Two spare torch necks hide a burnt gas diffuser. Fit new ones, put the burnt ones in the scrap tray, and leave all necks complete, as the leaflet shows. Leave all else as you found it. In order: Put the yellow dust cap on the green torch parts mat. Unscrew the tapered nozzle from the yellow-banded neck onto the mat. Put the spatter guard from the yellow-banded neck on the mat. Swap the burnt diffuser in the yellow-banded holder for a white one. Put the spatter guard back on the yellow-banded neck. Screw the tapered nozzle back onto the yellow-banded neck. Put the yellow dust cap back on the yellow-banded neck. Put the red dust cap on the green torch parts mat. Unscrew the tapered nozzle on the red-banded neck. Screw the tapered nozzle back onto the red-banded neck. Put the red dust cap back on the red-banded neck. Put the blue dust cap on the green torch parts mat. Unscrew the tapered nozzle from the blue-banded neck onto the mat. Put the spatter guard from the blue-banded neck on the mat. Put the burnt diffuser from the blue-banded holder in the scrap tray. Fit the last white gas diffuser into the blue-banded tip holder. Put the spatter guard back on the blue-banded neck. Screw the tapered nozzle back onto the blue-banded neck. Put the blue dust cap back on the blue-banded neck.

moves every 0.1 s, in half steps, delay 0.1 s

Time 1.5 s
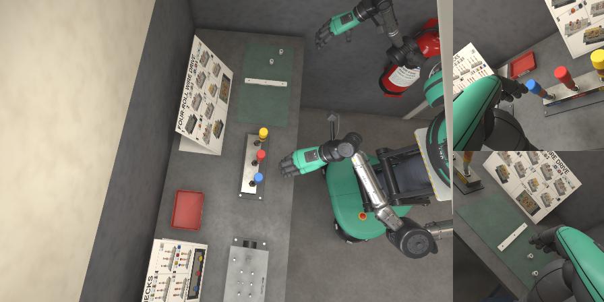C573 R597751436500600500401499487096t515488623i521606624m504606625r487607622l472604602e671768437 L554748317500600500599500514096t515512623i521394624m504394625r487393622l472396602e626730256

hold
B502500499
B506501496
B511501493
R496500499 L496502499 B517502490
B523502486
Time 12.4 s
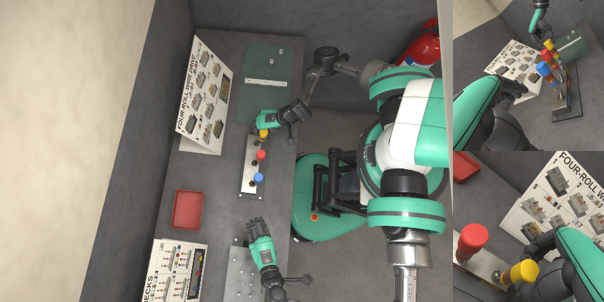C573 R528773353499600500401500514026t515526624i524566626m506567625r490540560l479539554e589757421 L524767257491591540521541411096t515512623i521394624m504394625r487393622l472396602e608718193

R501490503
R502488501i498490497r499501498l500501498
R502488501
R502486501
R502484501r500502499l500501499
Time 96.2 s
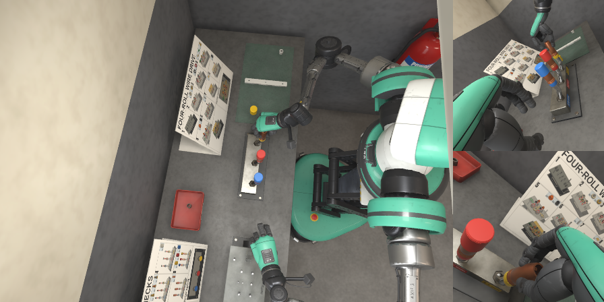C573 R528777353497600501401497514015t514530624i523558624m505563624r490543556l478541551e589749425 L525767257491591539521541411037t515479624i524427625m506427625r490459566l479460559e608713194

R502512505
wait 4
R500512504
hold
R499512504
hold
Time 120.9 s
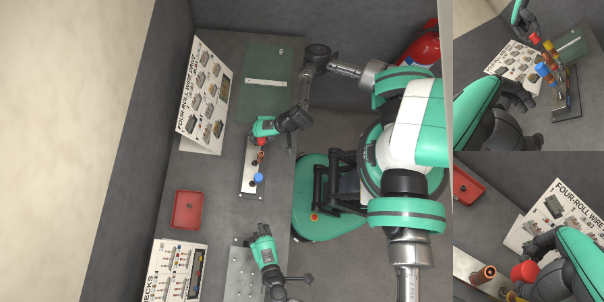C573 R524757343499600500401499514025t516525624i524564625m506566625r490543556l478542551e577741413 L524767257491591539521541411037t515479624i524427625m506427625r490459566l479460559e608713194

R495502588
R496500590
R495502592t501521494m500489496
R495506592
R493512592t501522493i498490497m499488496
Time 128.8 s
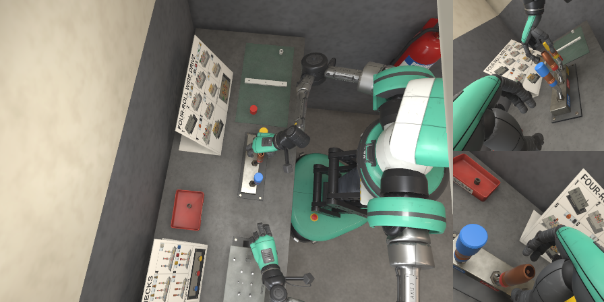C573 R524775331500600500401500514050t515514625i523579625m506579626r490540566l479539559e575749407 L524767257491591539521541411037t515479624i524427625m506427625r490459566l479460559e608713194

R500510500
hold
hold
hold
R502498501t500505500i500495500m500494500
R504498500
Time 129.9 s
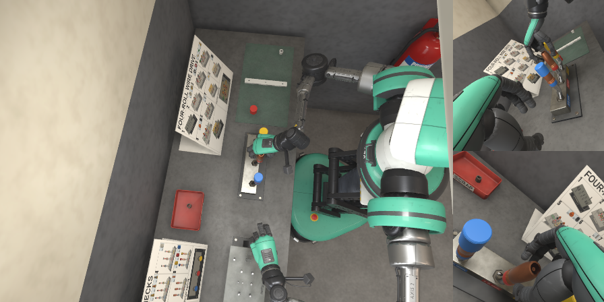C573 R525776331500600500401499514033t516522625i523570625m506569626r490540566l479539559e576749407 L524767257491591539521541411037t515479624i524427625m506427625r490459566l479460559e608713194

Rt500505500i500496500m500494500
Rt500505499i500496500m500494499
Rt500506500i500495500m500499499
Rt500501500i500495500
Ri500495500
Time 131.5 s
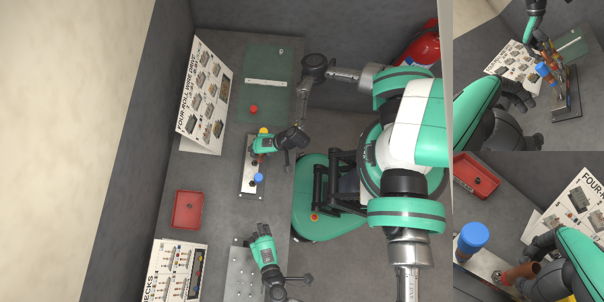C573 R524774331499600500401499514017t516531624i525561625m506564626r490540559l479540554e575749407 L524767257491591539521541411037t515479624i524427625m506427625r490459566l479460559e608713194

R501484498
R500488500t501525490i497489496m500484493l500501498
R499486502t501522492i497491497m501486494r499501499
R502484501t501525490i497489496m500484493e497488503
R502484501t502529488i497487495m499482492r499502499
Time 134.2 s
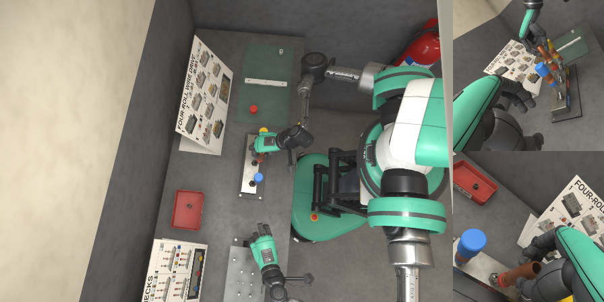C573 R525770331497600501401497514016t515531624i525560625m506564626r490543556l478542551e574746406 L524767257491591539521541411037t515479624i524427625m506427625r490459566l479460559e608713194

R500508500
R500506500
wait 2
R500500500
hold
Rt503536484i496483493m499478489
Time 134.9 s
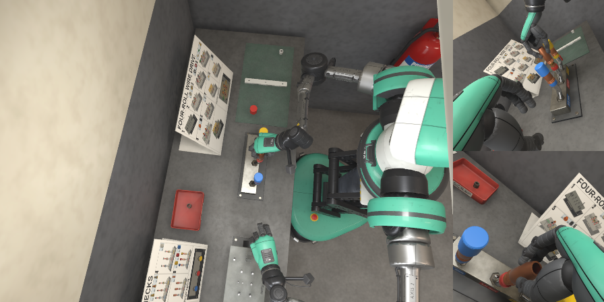C573 R525771331497600501401497514016t515531624i525560625m506564626r490543556l478542551e574747406 L524767257491591539521541411037t515479624i524427625m506427625r490459566l479460559e608713194

R499502502t504539481i496482492m499477487
R499504502m501476486
R499506502t503539480i496482492m503472484
R500506500i496486494m496472486
R502508501t505540479m497472485
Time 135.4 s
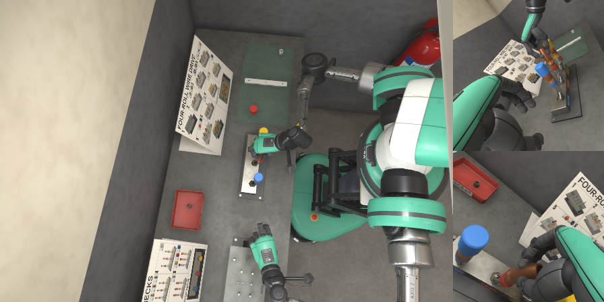C573 R525773331497600501401497514012t514532624i525554623m507566626r490543556l478542551e575748407 L524767257491591539521541411037t515479624i524427625m506427625r490459566l479460559e608713194

R501508503i496489495m498471484
R500510504
R500512506
R500514506
R500516506
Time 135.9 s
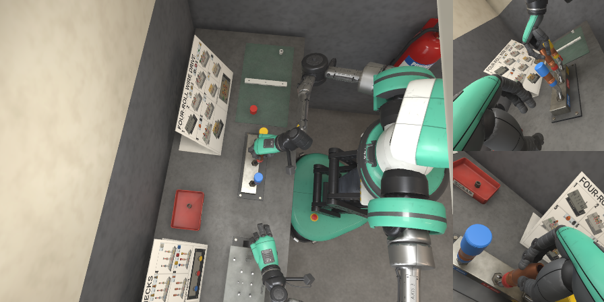C573 R525774330496600500401496513012t513533623i523554623m507566626r490543556l478542551e575748407 L525767257491591540521541411037t515479624i524427625m506427625r490459566l479460559e608713194

R500516506t506539480i498490495
R499518508
R498518510
R498516510
R500518511
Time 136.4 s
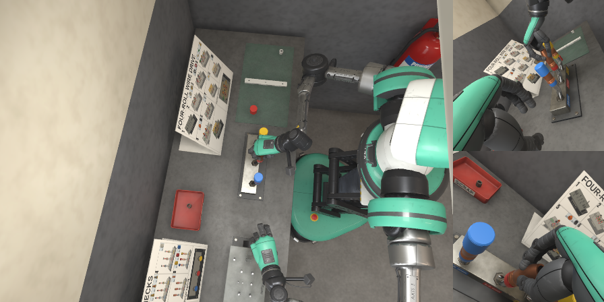C573 R525775330496600500401496513011t515533623i522553622m508565625r490543556l478542551e575749407 L525767257491591540521541411037t515479624i524427625m506427625r490459566l479460559e608713194

R500520511i499491497
hold
Rt501533481i498488495m497475489
Rt497522486i497484492
Rt498520487
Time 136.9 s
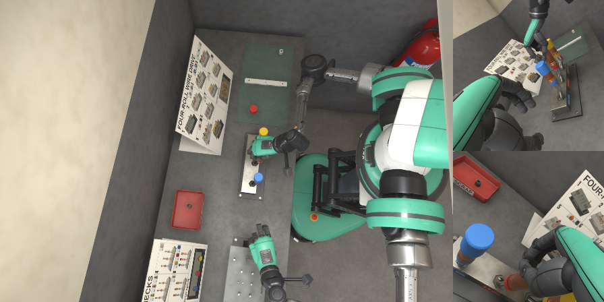C573 R523777330496600501401496513000t523552617i522556624m508557623r490543556l478542551e575749407 L524767257491591540521541411037t515479624i524427625m506427625r490459566l479460559e608713194

R512508509t498521487i499482491
R509506504i501482492m497481491
R506504500
R503500497
R503500493t499522486i502482492m498482491
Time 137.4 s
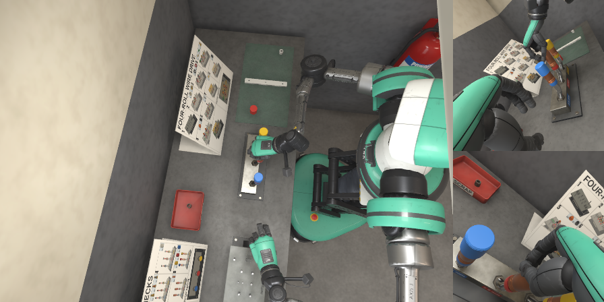C573 R522777330496600501401496514000t521552618i517555623m506556623r490543556l478542551e575749406 L524767257491591540521541411037t515479624i524427625m506427625r490459566l479460559e608713194

R505500493
Ri500481491m498483491
Rt499522486i494480491m498484492
Rt501521486
Rt502516489i493487494
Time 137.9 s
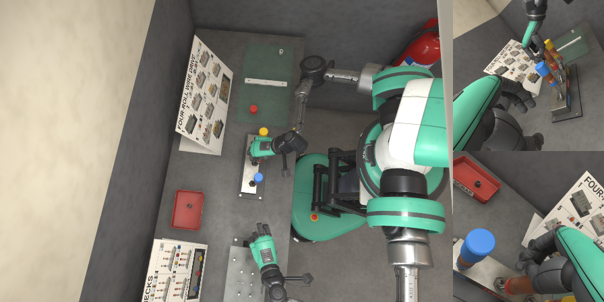C573 R522776329497600501401496514000t517559615i525549622m506552622r490543556l478542551e574749405 L524767257491591539521540411037t515479624i524427625m506427625r490459566l479460559e608713194

Rt501502498i496497498m500494496r500499502l500499501
Rt499475508i499516503m501513501r500499503l501498505
Rt498454512i501529505m501526503r500498508l501497506
Rt499448512i502527504m501525503r500499505l501499507
Rt500440510i502525503m501520502
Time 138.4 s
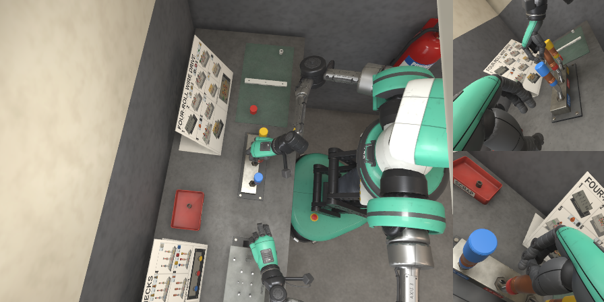C573 R522776328497600501401497514000t517552617i525561624m506567625r490541561l479539556e574749404 L524767257491591539521541411037t515479624i524427625m506427625r490459566l479460559e608713194

Rt498455500i499511500r500500502
Rt499492500m500502500
Rt500508500r500500502l500500501
Rt500515501r500500502
Rt500509500
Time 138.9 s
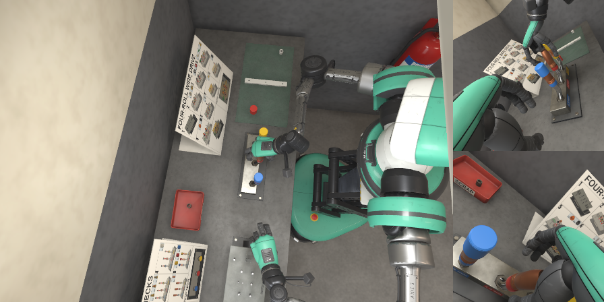C573 R523777329497600501401497514054t516511624i524579625m506579625r490541565l479539560e574749405 L524767257491591539521541411037t515479624i524427625m506427625r490459566l479460559e608713194

hold
hold
R504498506
R507498509
R508496512e503494514
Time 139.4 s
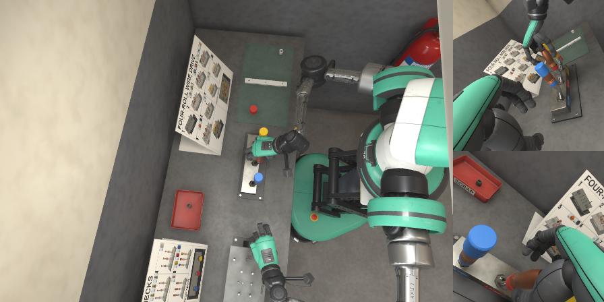C573 R524776330497600501401497514050t515514624i524579625m506579625r490541566l479539560e575749406 L524767257491591539521541411037t515479624i524427625m506427625r490459566l479460559e608713194

R508494512
R507494511
R505496508
R503498503
hold
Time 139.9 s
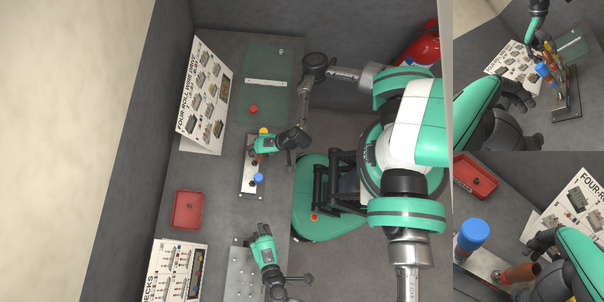C573 R525776332497600501401497514050t515514624i524579625m506579625r490541566l479539560e576749408 L524767257491591539521541411037t515479624i524427625m506427625r490459566l479460559e608713194

hold
Rt500504500i500495500m500495500
hold
Rt500504500i500495500m500495500
Rt500504500i500495500m500495500
Rt500504500i500495500m500495500
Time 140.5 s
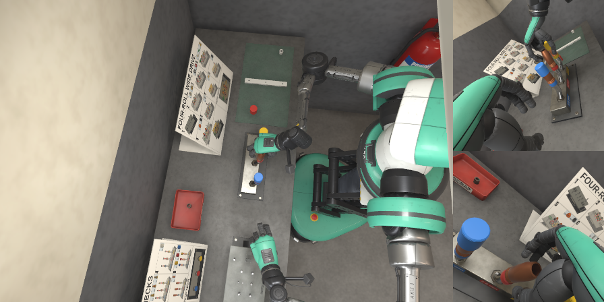C573 R525775332497600501401497514041t515518624i524574625m506574625r490541566l479539560e576749408 L524767257491591539521541411037t515479624i524427625m506427625r490459566l479460559e608713194

Ri500495500m500495500
Rt499504500i500495500m500495500
Rt499504500i500495500m500495500
Rt500504500i500495500m500495500
Rt500504500i500495500m500495500
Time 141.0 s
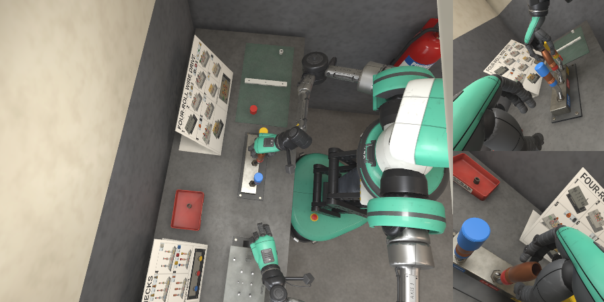C573 R525775332497600501401497514027t515524624i524566625m506566625r490541566l479539560e576749408 L524767257491591539521541411037t515479624i524427625m506427625r490459566l479460559e608713194

Rt500504500i500495500m500495500
Rt500504500i499499500m500500499
Rt500501500i499498499m500498499
Rt501513497i498493498m500493497r500500499l500500499
Rt502525491i498486495m500486494r500500497l500500497
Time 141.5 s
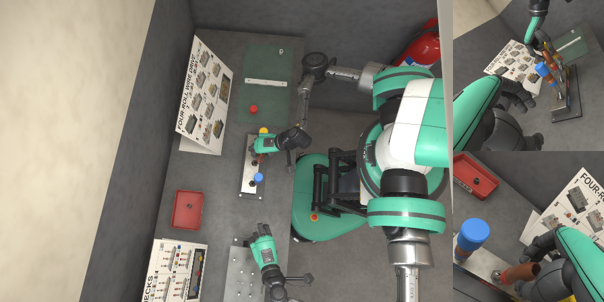C573 R525775332497600501401497514021t515527624i524563626m506564625r490541566l479539560e576749408 L524767257491591539521541411037t515479624i524427625m506427625r490459566l479460559e608713194

Rt503528490i498484495m499485494l501500497
Rt502524491i498486495r500500497
Rt501522493i498487496m499487495r500500497l501501498
Rl500500498
Rr500500497l500500498
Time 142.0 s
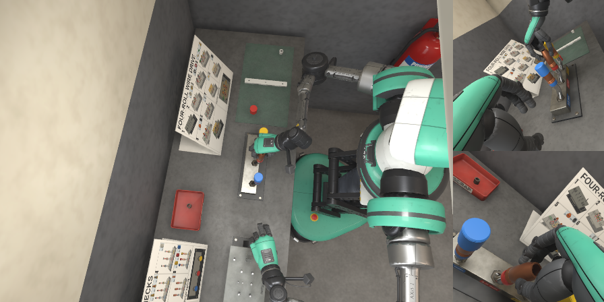C573 R525775332497600501401497514018t515529624i525561625m506563625r490541561l479540555e576749408 L524767257491591539521541411037t515479624i524427625m506427625r490459566l479460559e608713194

Ri497488496r500501497l500500498
hold
R500500500501500498500t502524491m500487494r500501497l500501498
R500500500501500496500t502527490i497486495m500485494l500501498
R498500499501500496500t502526491m500486494r500501498
R498502499501500496500t501524491i498487495l500501499
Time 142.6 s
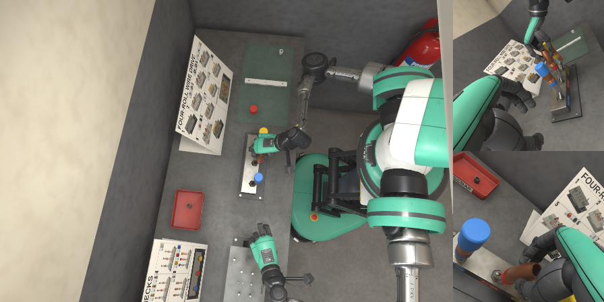C573 R525776332498600502401498514018t515529624i524561625m506563625r490542557l479541552e575748407 L524767257491591539521541411037t515479624i524427625m506427625r490459566l479460559e608713194

R498502499501500496500t502527490i498486495m499485494r500501499l500501499
R498502499501500496500t502524492i498488496m499487495
R498502499502500494500t502527489i497487495m499485493
Rt502530488i497485495m499484493
R500504500t503532487i497484494m499483492
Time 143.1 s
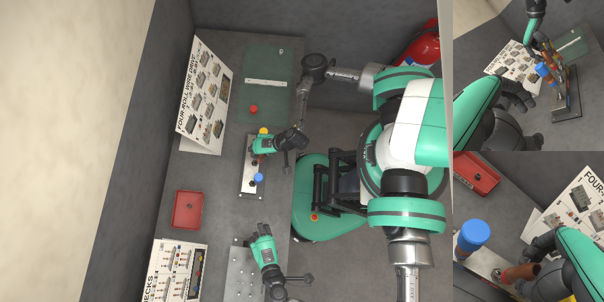C573 R524776332502600503401501514018t515529624i524561625m506563625r490543556l478542551e574748406 L524767257491591539521541411037t515479624i524427625m506427625r490459566l479460559e608713194

hold
hold
Ri496485494
R499506502
hold
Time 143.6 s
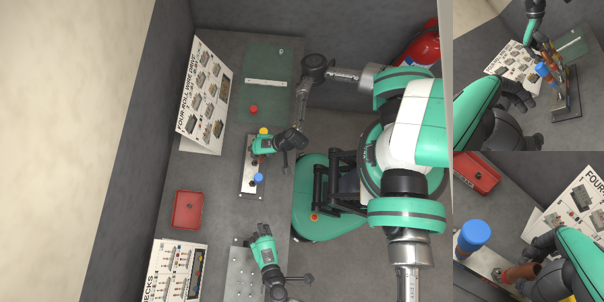C573 R524776331502600503401502514017t515529624i524560625m504563625r490543556l478542551e574748406 L524767257491591539521541411037t515479624i524427625m506427625r490459566l479460559e608713194

R501508503
R501510503
R503512503
hold
R501512503
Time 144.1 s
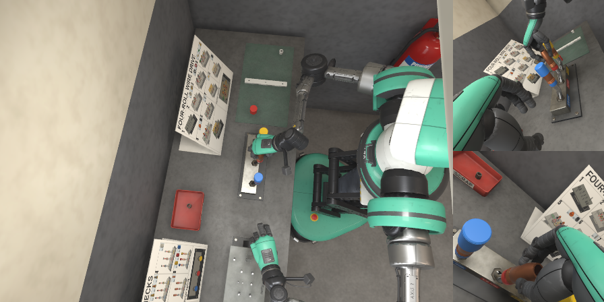C573 R524776331502600503401501514017t515529624i524560625m504562625r490543556l478542551e574748406 L525767257491591539521541411037t515479624i524427625m506427625r490459566l479460559e608713194

Rt502531487
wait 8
Rt501531487
hold
hold
hold
hold
hold
hold
hold
Rt500531487
hold
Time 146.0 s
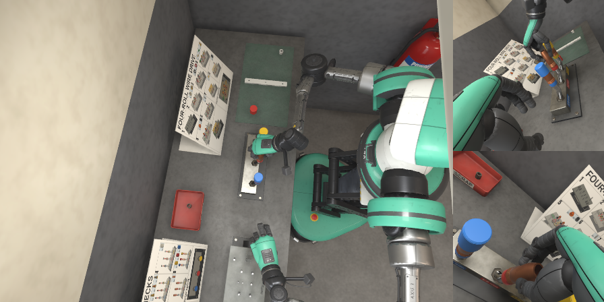C573 R524776331502600503401501514017t515529624i524560625m504563625r490543556l478542551e574748406 L525767257491591539521541411037t515479624i524427625m506427625r490459566l479460559e608713194

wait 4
R501512503
hold
R502512501
R502514501
R500514500
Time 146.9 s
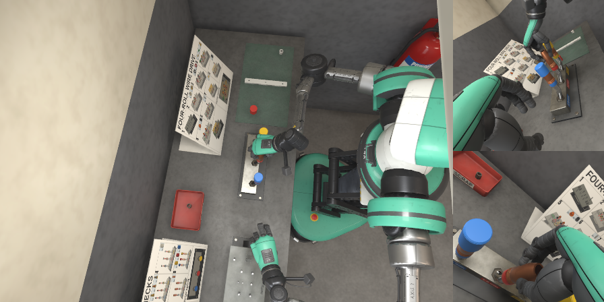C573 R524776331502600503401501514017t514529624i523560625m504563625r490543556l478542551e574748406 L525767257491591539521541411037t515479624i524427625m506427625r490459566l479460559e608713194

hold
R502514501
hold
hold
Rt500530487m501482491
R502510501
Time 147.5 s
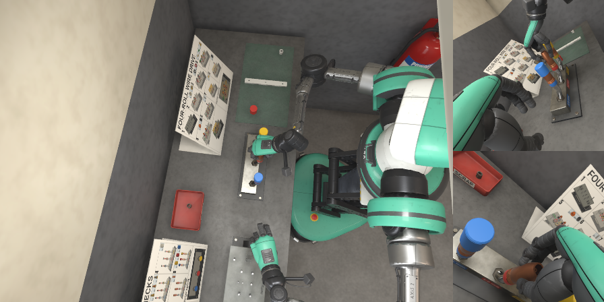C573 R524777331502600503401501514017t514530624i523560625m504563625r490543556l478542551e574749406 L524767257491591539521541411037t515479624i524427625m506427625r490459566l479460559e608713194

R500510500
R500510500
hold
R500508500
hold
hold
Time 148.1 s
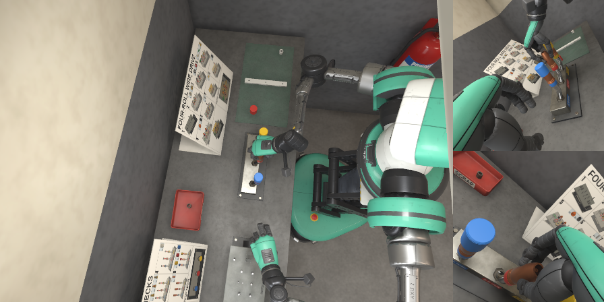C573 R524777331502600503401501514017t513529623i523559625m504563625r490543556l478542551e574749405 L525767257491591539521541411037t515479624i524427625m506427625r490459566l479460559e608713194

R502506501
Rt502531487m501482492
R502504501
R502502501
R502500501
R501498503
hold
R502496501
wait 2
Rt502524492i498489496m501486494
Rt500508498i499496499m501495498
Rt500499500i500501500m500501500
Ri500501500
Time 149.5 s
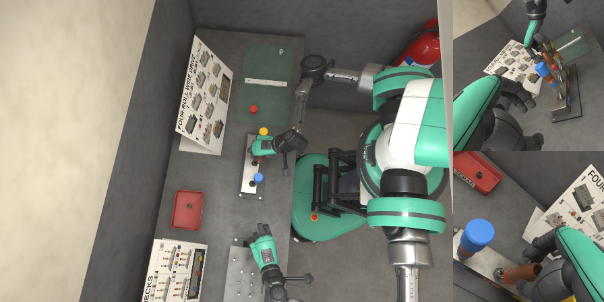C573 R524777331502600503401502514019t513528624i524560625m505564625r490543556l478542551e574749405 L524767257491591539521541411037t515479624i524427625m506427625r490459566l479460559e608713194

Rt500499500i500501500m499502500
Rt500498500i500502500m499502500
Rt500495500i500507500m500505500r500499501l500499501
Rt501490500i500515499m501510499r500497503l500500503
Rt501486501i500518500m502514500r500498506l500499503
Rt501489500m502512500l501498506
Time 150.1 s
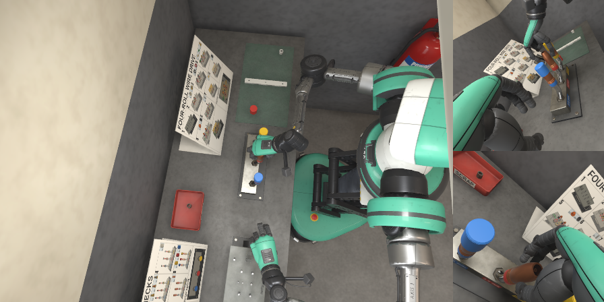C573 R525777331502600503401502514032t513522624i524569625m504571625r490541557l478541552e574748405 L524767257491591539521541411037t515479624i524427625m506427625r490459566l479460559e608713194

Rt501493500r500500503
Rr500500502l500500503
Rr500500502l500500502
Rr500500502
Rr500500502
Rr500500502
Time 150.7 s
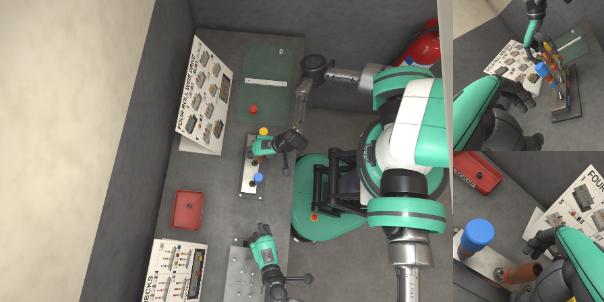C573 R524777331502600503401502514056t515511624i524582625m506582625r490540565l478539559e574748405 L524767257491591539521541411037t515479624i524427625m506427625r490459566l479460559e608713194

hold
hold
R500482500l500500501
R500464500
R500448500
R500440504
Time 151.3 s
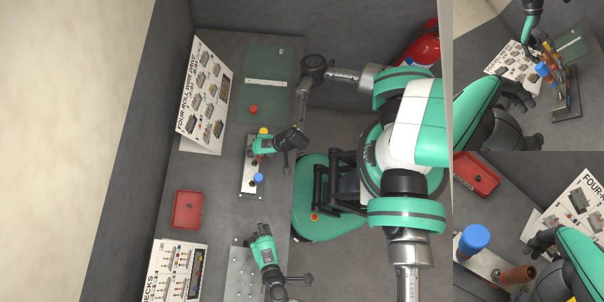C573 R524770331502600503401502514056t515511624i524582625m506582625r490540566l478539560e573746404 L524767257491591539521541411037t515479624i524427625m506427625r490459566l479460559e608713194

R499436521e494458515
R497442542e505446538
R497464565
R498488585
R497500593e551500575
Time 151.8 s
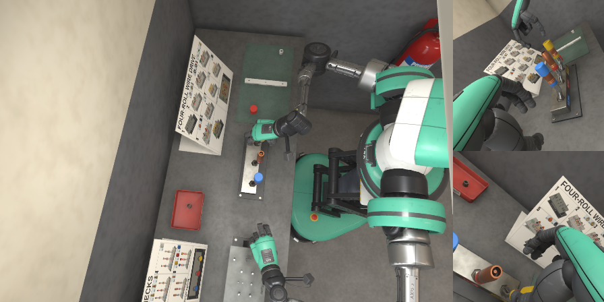C573 R524759341502600503401502514056t515511624i524582625m506582625r490540566l478539560e574738411 L524767257491591540521541411037t515479624i524427625m506427625r490459566l479460559e608713194

R497500593499500502500
R496500590
R497502588
R496500590497500501500
R498502591
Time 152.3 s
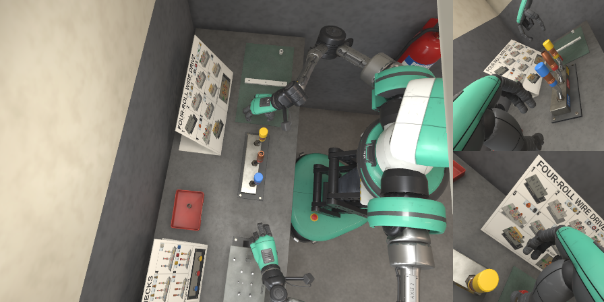C573 R523759367501600502401501514056t515511624i524582625m506582625r490540566l478539560e592738431 L524767257491591540521541411037t515479624i524427625m506427625r490459566l479460559e608713194

R498504591
R497508587
R496526578499500502500
R494546566
R492566550
